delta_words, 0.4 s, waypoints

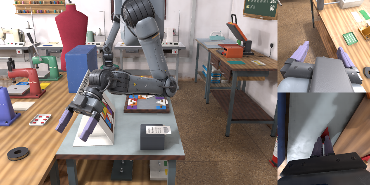R -242 628 2020, 0 100 0, 86 -1 51, 11. L -213 394 714, -40 64 -65, -85 0 52, 94. Base. Camera 1489, 0 34 94, 100 0 0

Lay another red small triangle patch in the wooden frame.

R right 4 up 29 near 5 tipaway 0 close 11 L right 0 B500500500
